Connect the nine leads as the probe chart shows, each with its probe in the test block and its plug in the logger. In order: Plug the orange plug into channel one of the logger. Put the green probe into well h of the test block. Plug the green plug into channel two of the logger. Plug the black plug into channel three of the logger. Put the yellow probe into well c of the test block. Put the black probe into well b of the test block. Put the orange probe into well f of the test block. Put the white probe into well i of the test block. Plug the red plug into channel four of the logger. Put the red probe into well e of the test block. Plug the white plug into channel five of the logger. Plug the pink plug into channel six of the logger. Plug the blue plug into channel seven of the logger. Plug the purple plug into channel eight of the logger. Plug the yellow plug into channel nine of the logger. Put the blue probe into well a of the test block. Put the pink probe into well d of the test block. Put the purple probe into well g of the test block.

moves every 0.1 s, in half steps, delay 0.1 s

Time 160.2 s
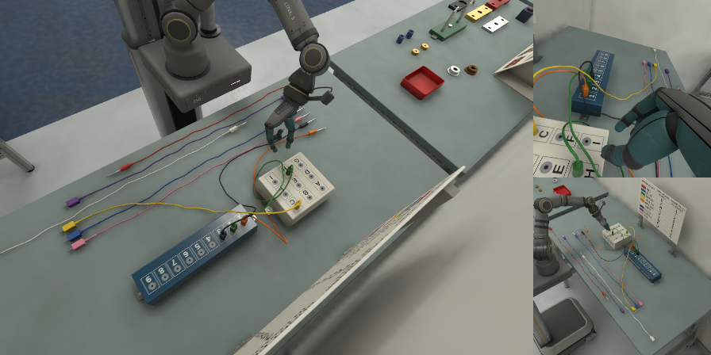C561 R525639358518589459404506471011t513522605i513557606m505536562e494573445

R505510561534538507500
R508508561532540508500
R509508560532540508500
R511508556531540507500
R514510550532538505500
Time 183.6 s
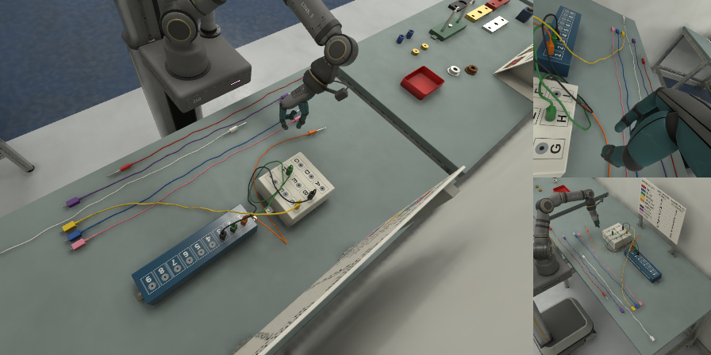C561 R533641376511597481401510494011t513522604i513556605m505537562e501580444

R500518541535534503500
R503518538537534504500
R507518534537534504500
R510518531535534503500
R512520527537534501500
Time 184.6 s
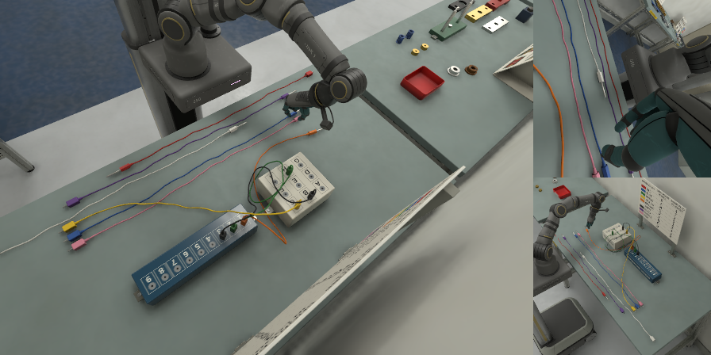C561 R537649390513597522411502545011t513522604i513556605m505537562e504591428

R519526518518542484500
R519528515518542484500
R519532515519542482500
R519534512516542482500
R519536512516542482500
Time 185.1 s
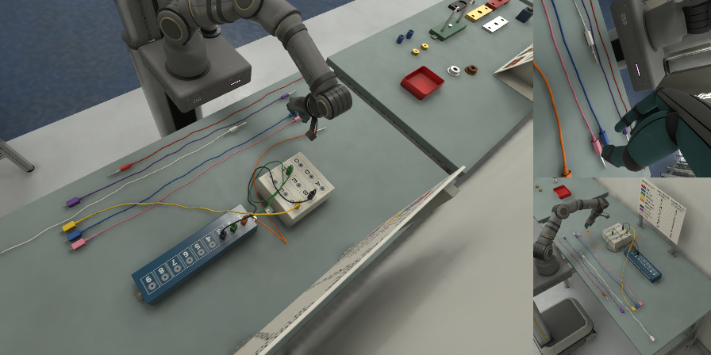C561 R542655394531591527428504569011t513522604i513556605m505537562e503590425

R521536513516542482500
R522538512518540484500e499500496
R525540515518542484500
R529544517518540484500
R535552517515540478500
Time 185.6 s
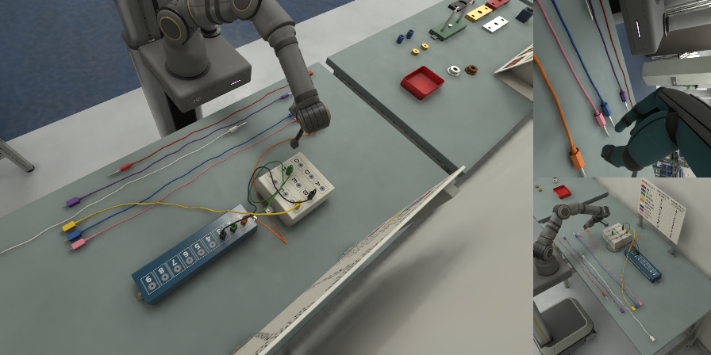C561 R548663397549583526451501587011t513522604i513556605m505537562e502590424

R538558514512538475500
R538556511509532478500
R532548508506526483500
R521530505503516489500
R508516503
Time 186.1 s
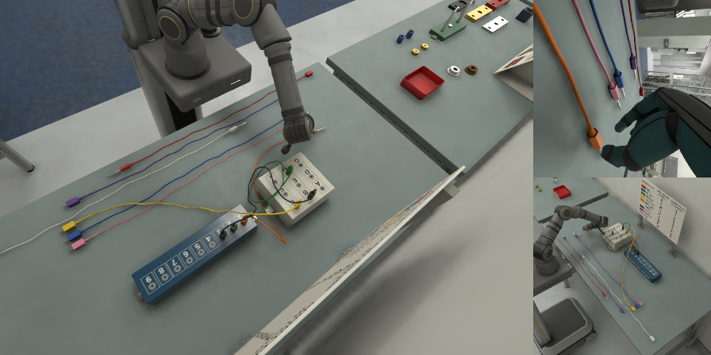C561 R556673400565573519473499596011t513522604i513556605m505537562e503592422

hold
hold
hold
hold
R501502501
R501510504
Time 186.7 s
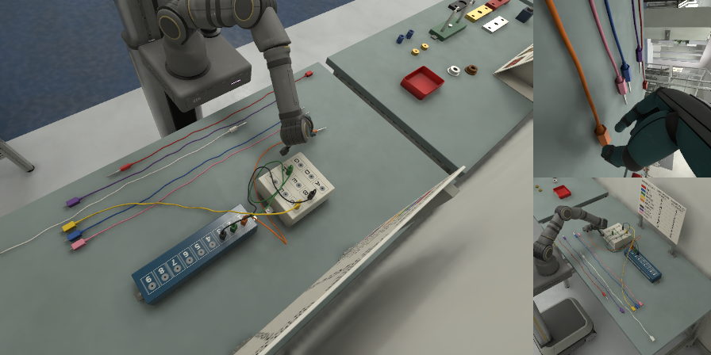C561 R556675400567572517475500597011t513522604i513556605m505537562e503593422

R501520504
R500526503
R500520500
R499512499
hold
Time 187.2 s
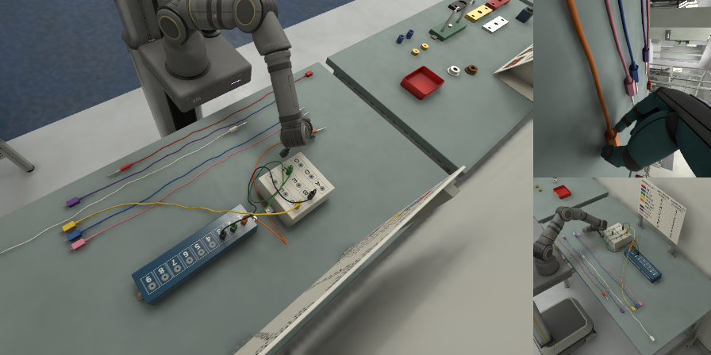C561 R557678401567572518475500597011t512523604i513556605m505537562e504595421

Rt500500501
hold
Rt501500501
Rt501501500i500498500
R499500499t501508498i501492498m500500499
Rt502514496i502486496m500500497
Rt502514496i502485496
Rt502513496i502487496m500500497
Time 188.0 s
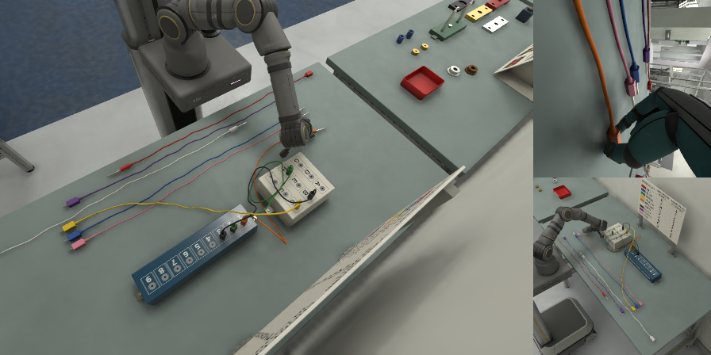C561 R557679401567572517475500597003t512528603i513551604m505537560e504595421

Rt502512496m500500497
Rt502514495i502487495
Rm500500497
Rt501513496
hold
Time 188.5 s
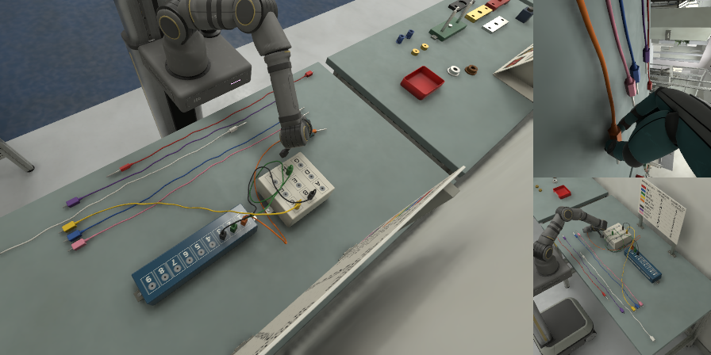C561 R557678401567572517475500597002t513529603i513550604m506537556e504595421

Ri502487495m500500498
hold
hold
R499494499m500501499
R499486499
R497472500t501510496i502489496
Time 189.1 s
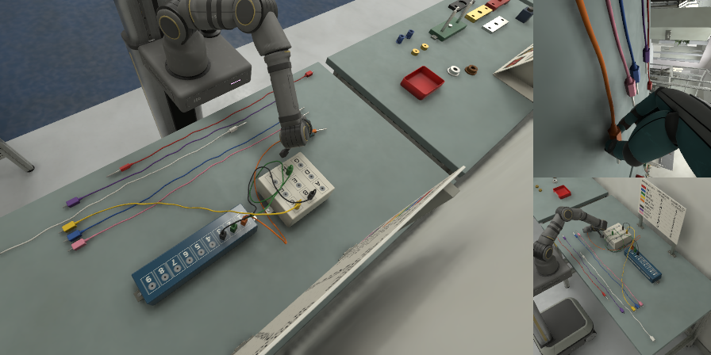C561 R557678401567572517475500597002t513529604i513550604m506538553e503594421

R494462503t500505498i501494498m500500499
R490452504t500504499i501495499e491470517
R487450504
R489462502i501495499m500500501
Rt501506498i501494498
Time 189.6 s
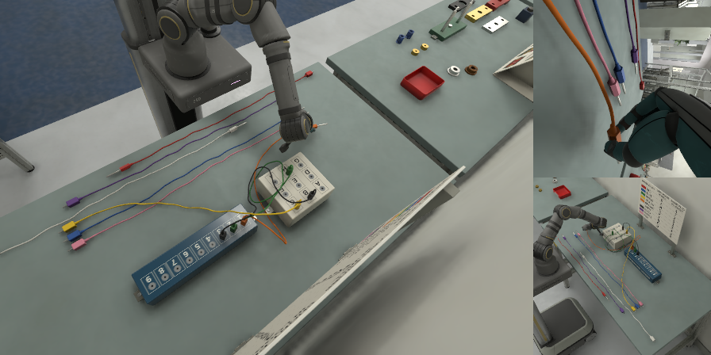C561 R555670401567572517475500597003t512528604i513550605m506538552e501588424

hold
hold
hold
R492494497498496504500
R482486495495490510500
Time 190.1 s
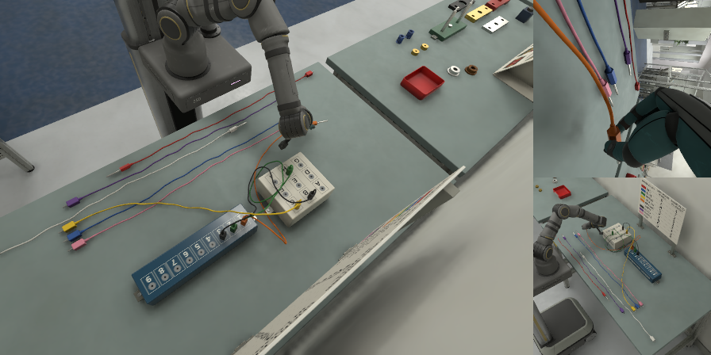C561 R555669401567572517475500597003t513528604i514550605m506538553e501588424

R472474493491482517500
R463466493486474524500
R459462491485470528500
R455460490483468529500t500507498
R455460487483468529500t500509498i501492498
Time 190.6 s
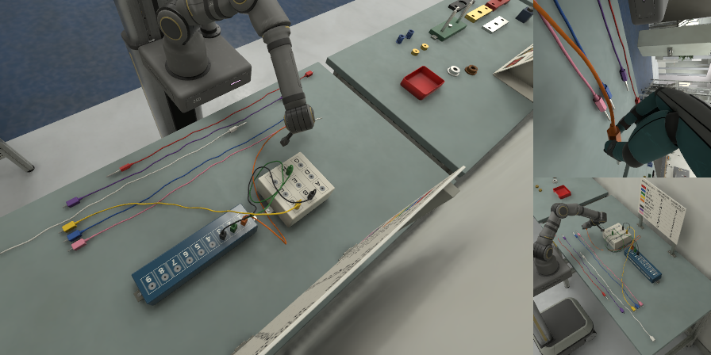C561 R548664400554582520461503592003t513528604i514550605m506538553e501585427

R455460484483468529500t500511497i501490497m500500499
R460460483483468529500t501512497i502489496
R461462482483468529500t501513496i502487495
R462464480483468529500t502514495i503485494
R463466477483468529500
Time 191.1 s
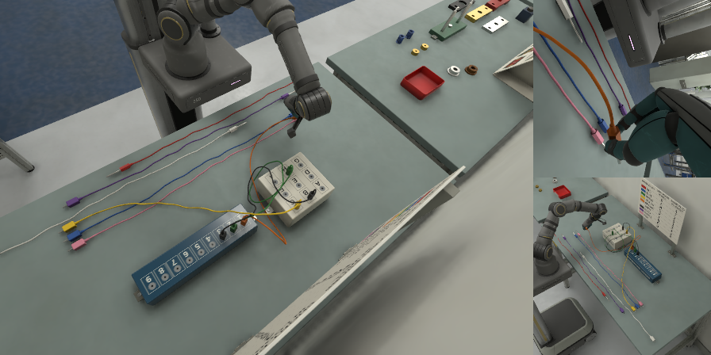C561 R539656397532593520441503581002t512529604i514550605m506538553e501584430

R466468475481470526500
R468468472478470523500i501486494
R470468471475470520500
R470466471472468517500t502511496i500488495
R469468469470468514500t501507498i499493498
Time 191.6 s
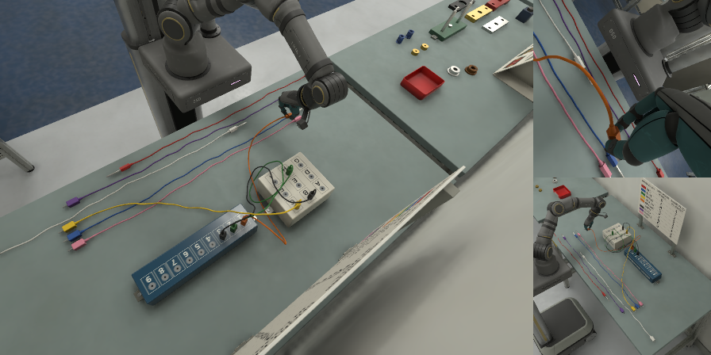C561 R531650392512599510425503566002t513529604i515549605m506538552e502584433

R466468469468468513500t502509497i500492497
R466470469468468513500t502511497i501490497
R467470471468468513500t502512496i502488496e493482545
R466472469470468514500t501514495i502487495
R464474468470468514500i503486494
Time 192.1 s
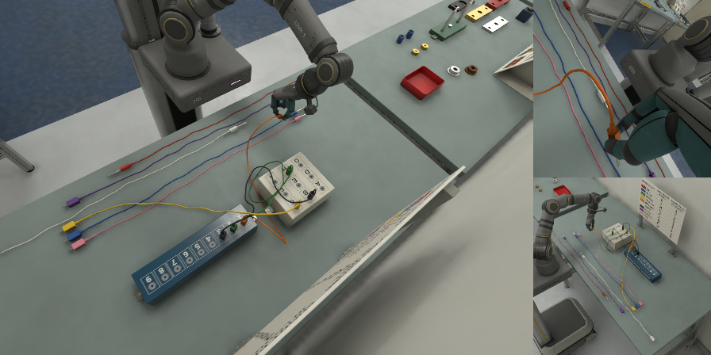C561 R525644385503599490411507546002t514529604i513550605m506538552e500579441

R463474466470468514500t501515495i503485494
R463476466468468513500
R463478466468468513500
R464478468468468513500
R466482469468468513500
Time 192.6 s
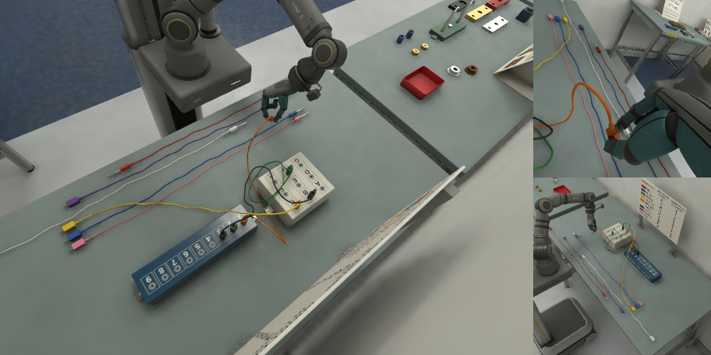C561 R517639378499595469403506523002t513529604i515549605m506538552e497575449

R467484468468468513500
R469486466471466510500
R470486465473464506500
R475486461479462501500
R477488458482460498500t501510497i499490497
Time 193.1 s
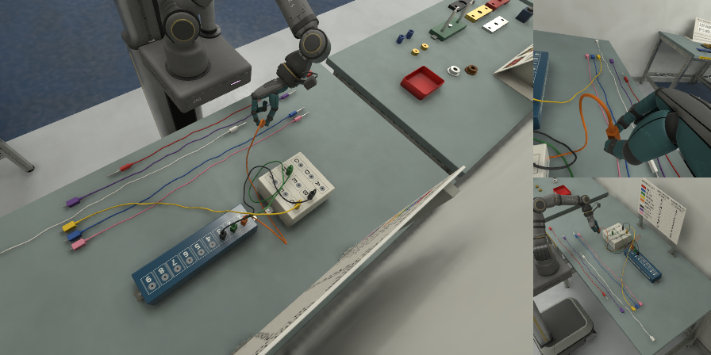C561 R511635370502586450400502498001t513529604i515549605m506538552e491570456

R483488450485458495500t501509497i499492497
R489490444485458495500t502510496i500490496
R494490438483458494500t502512496i502488496
R498492433483458494500t501514495i502487495
R505492432483456494500t501515494i502485494
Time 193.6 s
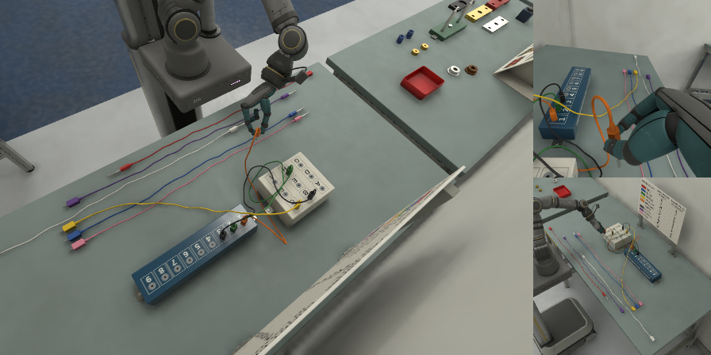C561 R509633360520580443405503470002t514529604i513549605m506538552e485566457

R511492432483456494500t501515495i503485494
R515494434483456494500
R521496437486458494500
R528498439486458494500
R539502442488456492500
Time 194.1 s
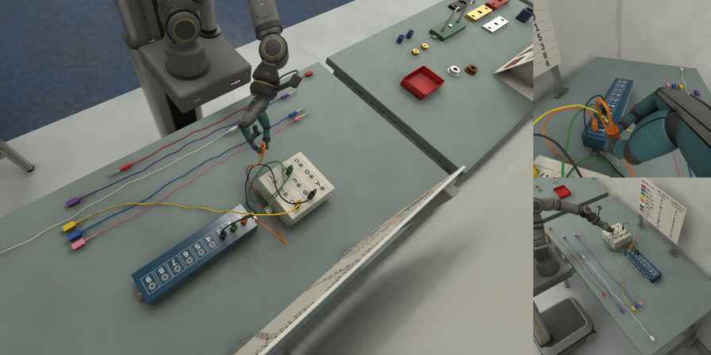C561 R513631347541573445419502442001t514530604i515549605m506538552e486566454

R556510445488456492500
R570520449489456491500
R571534453490460493500
R559548461492464494500
R539554475496476496500
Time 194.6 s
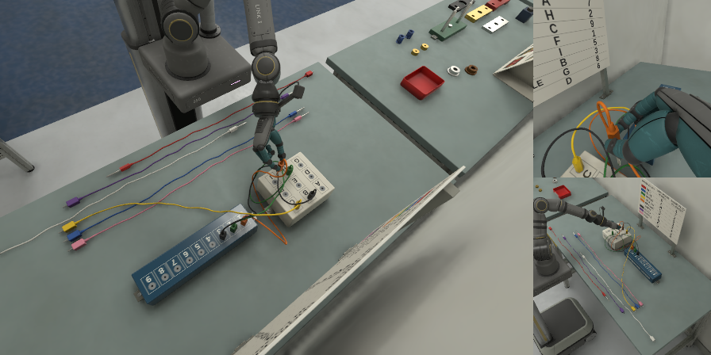C561 R525635337559566454439500421001t513530604i515549605m506538552e494572447

R519552485497486497500
R504536493
R500520497t501510497i500489496
Rt501505498i500493498
R499502499
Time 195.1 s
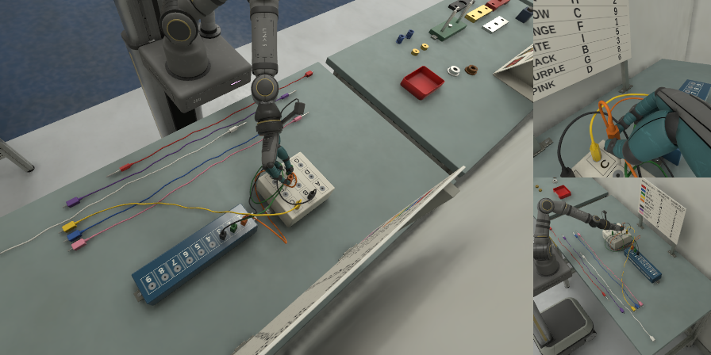C561 R529643335564565459446499416002t513529604i513549605m506538552e500579445

Rt500506498i501494498m500500501
Rt500507498
hold
R499502499
R501510499497500497500
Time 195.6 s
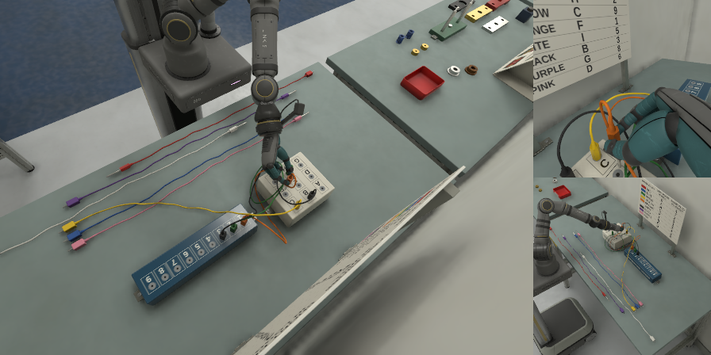C561 R529643335564565458446499416002t513529604i513550605m506538553e500579445

R504520499494500497500
R506526497493500496500
R503528497493500498500e539556516
R500520497496500498500
hold
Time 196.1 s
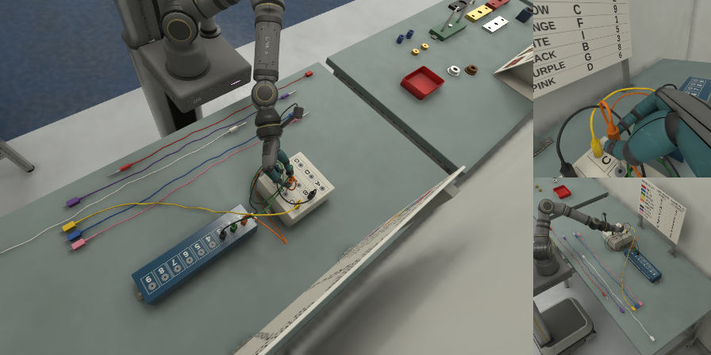C561 R530647334565562456446497416002t513529604i513550605m506538553e506587448

hold
hold
hold
R501500499
R503500500
R503502500
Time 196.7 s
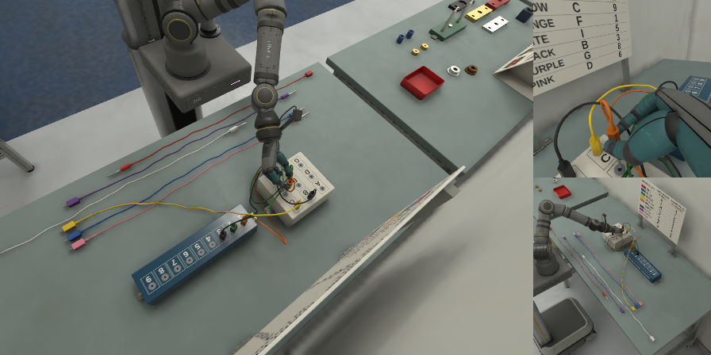C561 R530648334565562456446497416002t513529604i513550605m506538553e507588448

R501504499
R501508499
R500510497
R499510499
R499506499
